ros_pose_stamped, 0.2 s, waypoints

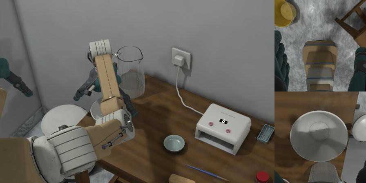R 610 -391 101, -1 0 -100, 71 71 -1, 156, tips 0 -123 161, 43 121 166, 14 121 166, -14 121 166, -43 121 166. L 620 -9 229, -1 0 -100, 0 -100 0, 156, tips 0 97 180, 43 -93 183, 14 -93 183, -14 -93 183, -43 -93 183. Camera -649 -286 1388, 70 -13 -70, -22 -98 -4
right_pose: {position: {x: 0.6099, y: -0.3908, z: 0.1010}, orientation: {x: -0.384, y: -0.923, z: 0.002, w: 0.003}}
right_gripper: {position: 0.1564}
right_thumb: {thumb_x: 0.0000, thumb_y: -0.1230, thumb_z: 0.1610}
right_index: {index_x: 0.0427, index_y: 0.1210, index_z: 0.1659}
right_middle: {middle_x: 0.0142, middle_y: 0.1210, middle_z: 0.1659}
right_ring: {ring_x: -0.0142, ring_y: 0.1210, ring_z: 0.1659}
right_little: {little_x: -0.0427, little_y: 0.1210, little_z: 0.1659}
left_pose: {position: {x: 0.6200, y: -0.0094, z: 0.2286}, orientation: {x: -1.000, y: -0.001, z: 0.007, w: 0.000}}
left_gripper: {position: 0.1564}
left_thumb: {thumb_x: 0.0000, thumb_y: 0.0966, thumb_z: 0.1802}
left_index: {index_x: 0.0427, index_y: -0.0934, index_z: 0.1834}
left_middle: {middle_x: 0.0142, middle_y: -0.0934, middle_z: 0.1834}
left_ring: {ring_x: -0.0142, ring_y: -0.0934, ring_z: 0.1834}
left_little: {little_x: -0.0427, little_y: -0.0934, little_z: 0.1834}

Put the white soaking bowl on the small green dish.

right_pose: {position: {x: 0.6101, y: -0.3911, z: 0.0998}, orientation: {x: -0.384, y: -0.923, z: 0.002, w: 0.001}}
right_thumb: {thumb_x: 0.0000, thumb_y: -0.1233, thumb_z: 0.1600}
right_index: {index_x: 0.0427, index_y: 0.1220, index_z: 0.1653}
right_middle: {middle_x: 0.0142, middle_y: 0.1220, middle_z: 0.1653}
right_ring: {ring_x: -0.0142, ring_y: 0.1220, ring_z: 0.1653}
right_little: {little_x: -0.0427, little_y: 0.1220, little_z: 0.1653}
